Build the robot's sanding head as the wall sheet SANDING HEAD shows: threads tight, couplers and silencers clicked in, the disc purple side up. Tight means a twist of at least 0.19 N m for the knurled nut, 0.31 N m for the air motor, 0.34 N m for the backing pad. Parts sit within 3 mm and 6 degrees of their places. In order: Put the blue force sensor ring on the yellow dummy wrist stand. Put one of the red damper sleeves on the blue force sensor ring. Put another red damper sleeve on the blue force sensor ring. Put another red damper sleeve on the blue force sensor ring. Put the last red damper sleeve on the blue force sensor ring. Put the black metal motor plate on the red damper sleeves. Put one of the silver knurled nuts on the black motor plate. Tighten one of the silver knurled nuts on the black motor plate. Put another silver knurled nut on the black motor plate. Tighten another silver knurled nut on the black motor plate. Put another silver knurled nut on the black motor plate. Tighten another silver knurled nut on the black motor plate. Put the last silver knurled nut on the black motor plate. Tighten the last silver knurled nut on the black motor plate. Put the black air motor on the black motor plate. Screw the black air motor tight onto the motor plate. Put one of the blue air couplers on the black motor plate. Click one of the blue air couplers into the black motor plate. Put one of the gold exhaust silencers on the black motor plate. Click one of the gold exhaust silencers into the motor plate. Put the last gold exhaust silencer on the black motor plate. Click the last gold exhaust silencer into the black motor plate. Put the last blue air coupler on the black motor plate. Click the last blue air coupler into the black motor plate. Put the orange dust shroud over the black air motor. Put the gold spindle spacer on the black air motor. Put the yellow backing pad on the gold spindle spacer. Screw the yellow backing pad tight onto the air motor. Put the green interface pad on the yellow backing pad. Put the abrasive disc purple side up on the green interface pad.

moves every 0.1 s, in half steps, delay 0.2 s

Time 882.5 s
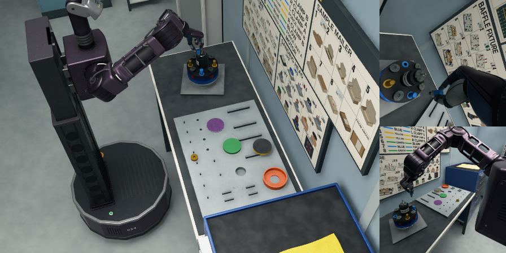C552 R489837620514594469590501543004t514528604i513550605m505538553r491536547l482535543e464766563

R504500546500506500500e503534538
R506500547500506498500e507542535
R506500545502508498500e503540536
R506500545502508500500e491528541
R505506543500506500500e486524543
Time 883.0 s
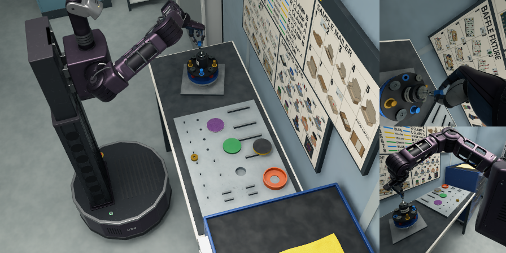C552 R491836632512594468593500537004t514528604i513550605m505538553r491536547l482535543e464774574

R503512540500506500500e484524543
R503524534500506500500e487528541
R504532530498504500500
R504536526498504500500
R502536524500504500500
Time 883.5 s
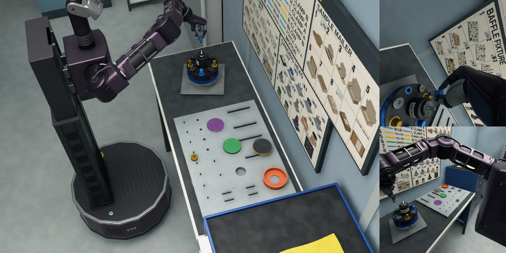C552 R492840642510594467595501531004t514528604i513550605m505538553r491536547l482535543e460781584

R503536518500504500500
R501538508e503536514
R500540498e510534501
R499542490e514530495
R499540490e513526493
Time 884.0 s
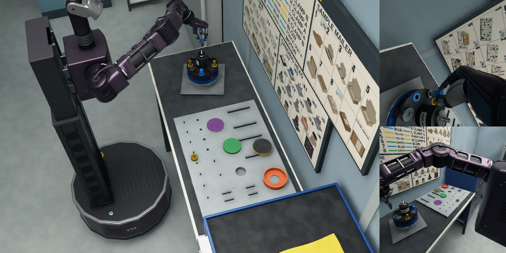C552 R493850647508594466596502528004t514528604i514550605m505538553r491536547l482535543e460790589

R499534490e510524495
R499528492e508520495
R498522494e506516497
R498514498
R496510500
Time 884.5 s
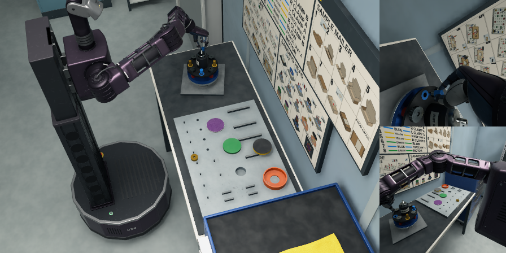C552 R494859644508594466596502528004t514528604i514550605m505538553r491536547l482535543e462795588

hold
R498500500
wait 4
R498498498
hold
hold
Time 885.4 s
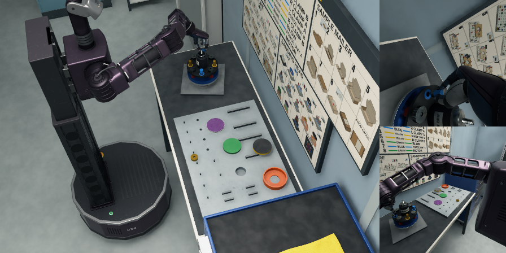C552 R493861644508594466596502528004t514528604i514550605m505538553r491536547l482535543e463796588

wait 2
R496500500
R496502500500500498500
R496504500
hold
R498502500
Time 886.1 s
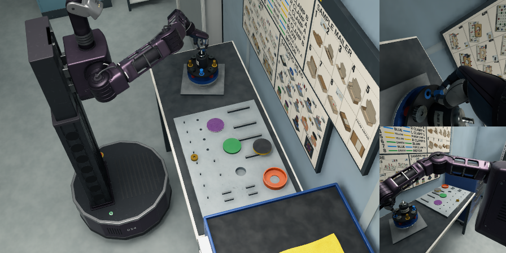C552 R493861644509594466596501528004t514528604i514550605m505538553r491536547l482535543e463796588

hold
hold
R498500500
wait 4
R498500500
R498502500
hold
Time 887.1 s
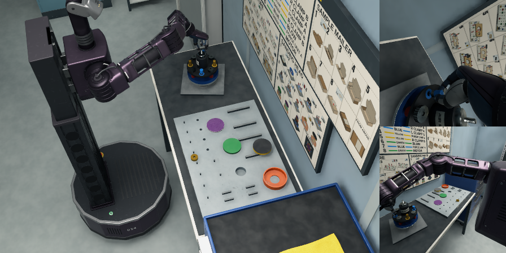C552 R493862644509594466596501528004t514528604i514550605m505538553r491536547l482535543e463797588

R498504500
R498504500
R498504500
R498504500
R498504500t499502499i500498499
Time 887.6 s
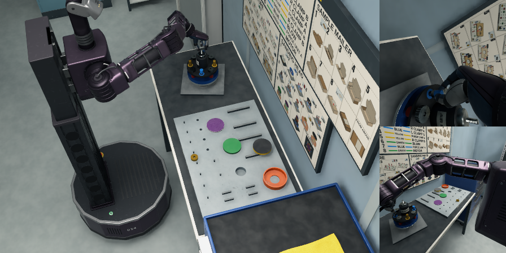C552 R493863644509594466596501528000t514533603i514544604m505538553r491536546l482535543e462797588

R498504500r500500501
Ri500498500m500500501l500499501
R500502498m500500502r501499502
Rl500499502
hold
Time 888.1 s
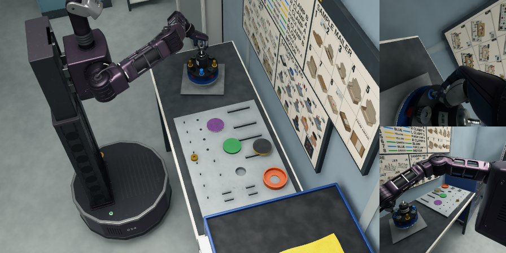C552 R493864644509594466596501528000t513534603i514544604m505538553r491536547l482535543e462798588

Rr500500501
Rm500499501
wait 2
R498502498
hold
R498504498
R500506498t500503499i501497498e502510498
R500506498t500504499i501496498m500501499r500500499e502510498
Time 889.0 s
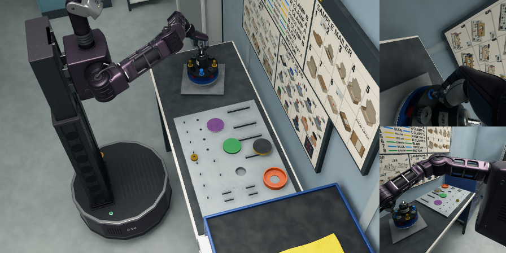C552 R493864644509594466596501528000t513533603i514544604m505537556r492535549l482534545e462798588

R500506498t500505499i501495498m500501498l500501499e502508498
R500506498r500501498e502506500
Rl500501499
R500508496t500505498m500500499l500500499
hold
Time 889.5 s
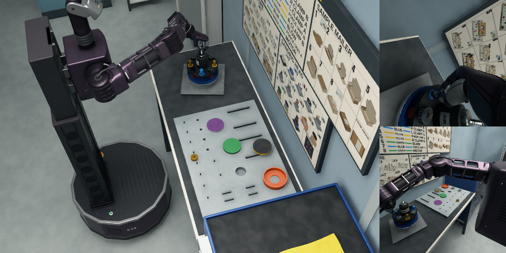C552 R493865644509594466596501528000t514533603i514544604m505538554r492536548l482535544e463800588

R500506496
hold
hold
R500502496t500503499i500496499
Rt499497500i499503500m500499504r500498503l500499503
R500500498t499490501i499511501m500500506r500498506l501498505
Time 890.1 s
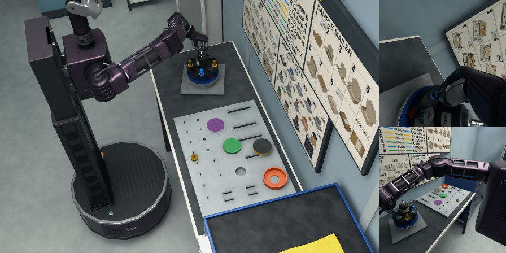C552 R493865644509594466596501528000t514533603i514544604m505538553r492536547l482535543e463800588

Rt499488501i499513501m500499508r500500506l500498505
R498498498t499489501i499511501r500500505l500499504
Rt499495501i499505501r500499503
Rm500500501
hold
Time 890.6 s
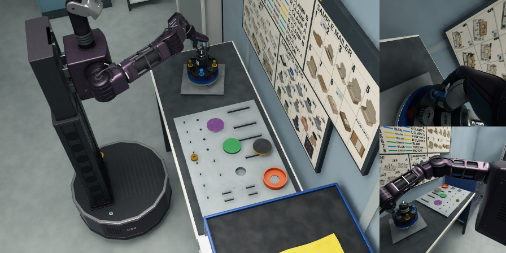C552 R493865644509594466596501528012t513522604i513556605m505536561r492535554l482532549e463800588

Rt500501500i500499500
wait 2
R500498498
R500498494
R501498492
R501496492
R500496494
